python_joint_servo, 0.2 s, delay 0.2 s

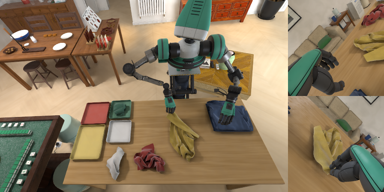R joints 58 69 -86 137 12 -60 76, 404 -145 99, 17 4 -98, 96 21 18, 0, tips 15 38 125, 24 49 125, 4 50 126, -13 47 122, -28 49 109. L joints 30 39 -21 115 41 -70 10, 538 168 193, 19 -8 -98, -89 41 -21, 44, tips 15 -17 124, 21 -76 125, 4 -76 125, -13 -77 122, -28 -79 109. Torso joints 287. Base. Camera 1011 -276 1108, -61 -8 -79, -1 100 -9
right.servo_j([1.008, 1.196, -1.500, 2.384, 0.208, -1.040, 1.326])
right.gripper.move(0.000)
right.move_thumb(0.015, 0.038, 0.125)
right.move_index(0.024, 0.049, 0.125)
right.move_middle(0.004, 0.050, 0.126)
right.move_ring(-0.013, 0.047, 0.122)
right.move_little(-0.028, 0.049, 0.109)
left.servo_j([0.516, 0.673, -0.365, 1.999, 0.717, -1.217, 0.179])
left.gripper.move(0.044)
left.move_thumb(0.015, -0.017, 0.124)
left.move_index(0.021, -0.076, 0.125)
left.move_middle(0.004, -0.076, 0.125)
left.move_ring(-0.013, -0.077, 0.122)
left.move_little(-0.028, -0.079, 0.109)
torso.move(0.287)
base.move(0.000, 0.000, 0.000)

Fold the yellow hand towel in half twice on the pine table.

right.servo_j([1.000, 1.206, -1.503, 2.394, 0.199, -1.040, 1.330])
right.move_thumb(0.017, 0.063, 0.115)
right.move_index(0.020, 0.037, 0.121)
right.move_middle(0.004, 0.044, 0.123)
right.move_ring(-0.013, 0.048, 0.121)
left.servo_j([0.514, 0.672, -0.366, 2.000, 0.716, -1.217, 0.179])
left.move_thumb(0.015, -0.018, 0.124)
left.move_index(0.021, -0.076, 0.126)
left.move_middle(0.004, -0.075, 0.125)
